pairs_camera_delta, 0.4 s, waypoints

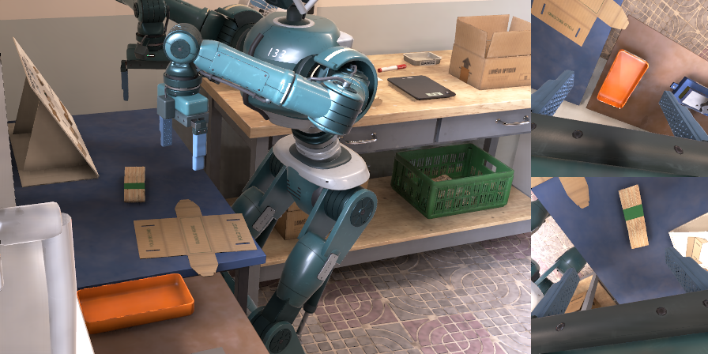R -275 -197 1791, -6 89 45, -99 0 -13, 110. L -158 -49 1401, -6 89 45, 58 39 -71, 110. Base. Camera 888, 6 -89 -44

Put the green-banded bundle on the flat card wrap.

R: position x=+2 y=+0 z=+0 rotation rx=-0.1 ry=-0.1 rz=+0.1 | L: position x=+2 y=-1 z=+0 rotation rx=-0.1 ry=+0.0 rz=+0.0 | base forward=+43 left=-10 turn_left=+3.4
